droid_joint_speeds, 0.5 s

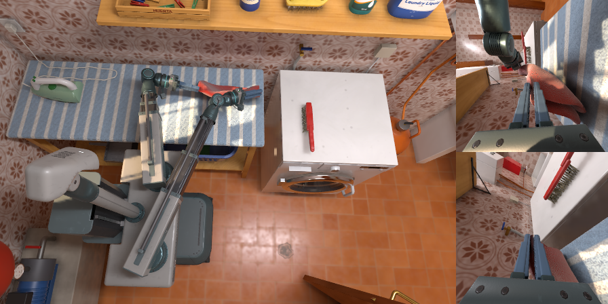R joints -70 160 166 -70 -47 -30, 513 607 153, 88 40 -25, -10 -36 -93, 7. L joints 100 33 32 75 -104 -1, 198 612 153, 96 -7 -25, -26 -4 -97, 7. Torso joints 565. Camera 348 -144 1400, 1 33 -95, 100 3 2

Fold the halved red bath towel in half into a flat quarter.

[0.05, -0.019, -0.019, 0.44, -0.16, -0.38, 0.94, -0.09, -0.012, -0.012, -0.42, -0.16, 0.02, 0.93, 0.000]
